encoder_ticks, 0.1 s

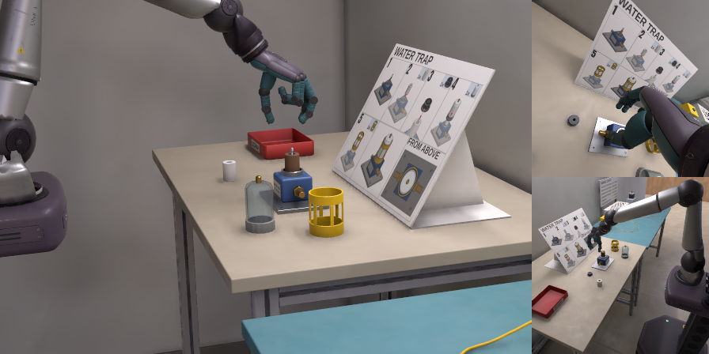R joints -33 19 -27 97 -9 31 29, 593 72 153, 0 0 -100, 97 -22 0, 47, tips 15 16 124, 23 78 126, 6 78 125, -10 40 66, -22 39 60. Torso joints 598. Base. Camera 137 -1566 494, 23 94 -26, 97 -25 -3
1677,2269,1744,3149,1942,2405,2383,47,15,16,124,23,78,126,6,78,125,-10,40,66,-22,39,60,598,0,0,2048

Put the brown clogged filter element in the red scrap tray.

1648,2271,1679,3160,1902,2427,2487,47,15,16,124,23,78,126,6,78,125,-10,40,66,-22,39,60,598,0,0,2048
